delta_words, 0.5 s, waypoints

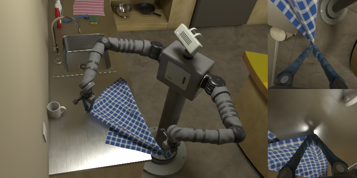R -179 1502 1120, -1 100 1, -80 -1 60, 2. L 334 1516 811, 0 100 0, 91 0 41, 2. Camera 1567, 6 75 66, 100 -8 0

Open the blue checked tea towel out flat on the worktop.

R right 8 up 19 away 15 tipnear 2 cw 2 open 3 L left 9 up 19 away 3 tipaway 2 tipleft 1 open 2
